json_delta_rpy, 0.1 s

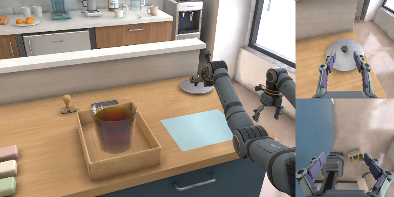R 641 -217 795, 0 0 -100, 0 -100 0, 106. L 823 42 963, 80 -18 -57, -22 -97 0, 54. Camera -190 655 1503, 83 -30 -48, -34 -94 0

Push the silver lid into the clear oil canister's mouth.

{"left": {"position": {"x": 6.2, "y": -1.5, "z": -4.0}, "rotation": {"roll": -0.2, "pitch": -0.4, "yaw": 0.0}}}
